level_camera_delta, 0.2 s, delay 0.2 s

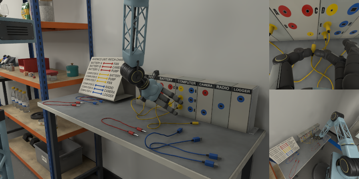R 138 324 1041, 54 64 54, 68 4 -73, 5, tips 0 -18 160, 30 94 176, 0 10 161, -30 95 176. Base. Camera 412, 0 24 97, 100 1 0

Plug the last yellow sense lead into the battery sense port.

R527531532500500499495t500525483i500501499m500466474r500500500 B500500500
